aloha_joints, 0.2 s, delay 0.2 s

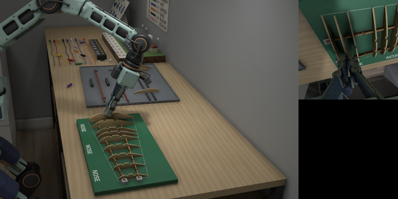R joints 14 48 -16 70 1 87 -27, 475 -235 921, -43 1 -90, 0 -100 -1, 2. Torso joints 305. Base. Camera 250 -1455 1537, 27 87 -42, 96 -28 3
[0.239, 0.833, -0.279, 1.223, 0.015, 1.511, -0.478, 0.01, 0.305, 0.000, 0.000, 0.000]

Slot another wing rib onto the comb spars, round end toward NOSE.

[0.244, 0.850, -0.274, 1.225, 0.021, 1.495, -0.480, 0.00, 0.305, 0.000, 0.000, 0.000]
